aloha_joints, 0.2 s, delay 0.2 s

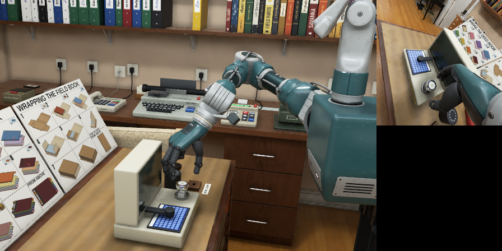R joints 111 55 -107 135 68 -56 54, 433 -57 123, 2 1 -100, 82 57 3, 62, tips 15 8 124, 23 85 126, 7 86 125, -10 40 66, -22 39 59. Torso joints 647. Camera 355 914 579, 7 -95 -31, -100 -9 3
[1.932, 0.967, -1.860, 2.350, 1.189, -0.979, 0.939, 0.65, 0.015, 0.008, 0.124, 0.023, 0.085, 0.126, 0.007, 0.086, 0.125, -0.010, 0.040, 0.066, -0.022, 0.039, 0.059, 0.647]

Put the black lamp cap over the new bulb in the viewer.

[1.937, 1.210, -1.869, 2.272, 1.523, -0.890, 0.276, 0.67, 0.015, 0.007, 0.124, 0.023, 0.086, 0.126, 0.007, 0.087, 0.125, -0.010, 0.040, 0.066, -0.021, 0.040, 0.059, 0.647]
